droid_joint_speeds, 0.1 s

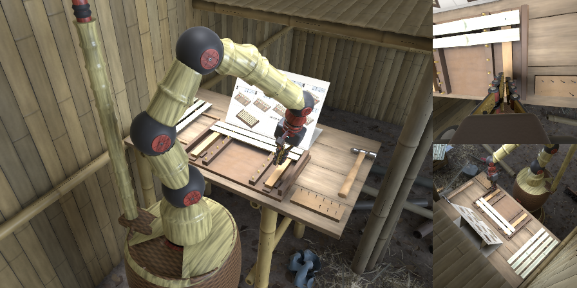R joints 29 -17 43 105 17 51 -38, 420 -142 890, 10 20 -98, -1 -98 -20, 2. Torso joints 75. Base. Camera -522 -485 1713, 66 44 -61, 54 -84 -2

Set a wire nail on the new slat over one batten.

[-0.62, -0.03, -0.03, 0.06, -0.04, -0.17, 0.62, 1.00, 0.000, 0.000, 0.000, 0.00]
